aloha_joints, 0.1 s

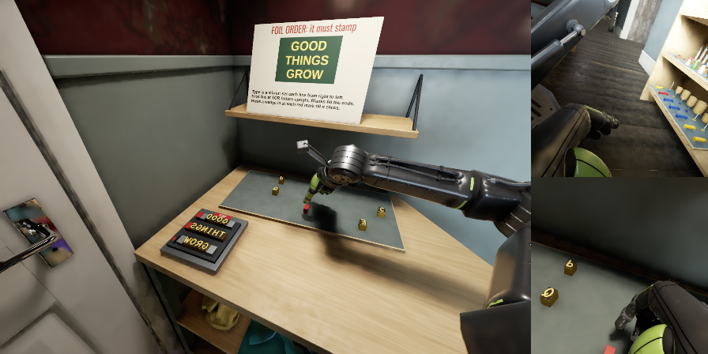R joints 110 77 -105 115 57 -73 102, 505 -387 929, 30 24 -92, 63 -78 0, 21, tips 15 21 125, 16 72 125, 6 43 74, -10 40 66, -21 39 60. L joints 20 0 128 35 62 67 35, -63 380 402, -65 52 -56, 66 75 -7, 96, tips 15 12 123, 21 -106 124, 4 -106 125, -13 -107 122, -28 -104 102. Torso joints 305. Base. Head -26 31. Camera 100 -42 1298, 77 -38 -51, -44 -90 0
[0.350, -0.001, 2.230, 0.605, 1.081, 1.171, 0.615, 1.00, 0.015, 0.012, 0.123, 0.021, -0.106, 0.124, 0.004, -0.106, 0.125, -0.013, -0.107, 0.122, -0.028, -0.104, 0.102, 1.925, 1.344, -1.835, 2.013, 1.001, -1.272, 1.775, 0.22, 0.015, 0.021, 0.125, 0.016, 0.072, 0.125, 0.006, 0.043, 0.074, -0.010, 0.040, 0.066, -0.021, 0.039, 0.060, 0.305, 0.000, 0.000, 0.000, -0.452, 0.535]

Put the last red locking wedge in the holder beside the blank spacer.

[0.350, -0.002, 2.230, 0.606, 1.081, 1.171, 0.615, 1.00, 0.015, 0.012, 0.123, 0.021, -0.106, 0.124, 0.004, -0.106, 0.125, -0.013, -0.107, 0.122, -0.028, -0.104, 0.102, 1.954, 1.097, -1.854, 1.841, 1.105, -1.580, 1.610, 0.22, 0.015, 0.022, 0.125, 0.015, 0.072, 0.125, 0.006, 0.044, 0.074, -0.010, 0.040, 0.065, -0.021, 0.039, 0.060, 0.305, 0.000, 0.000, 0.000, -0.452, 0.535]
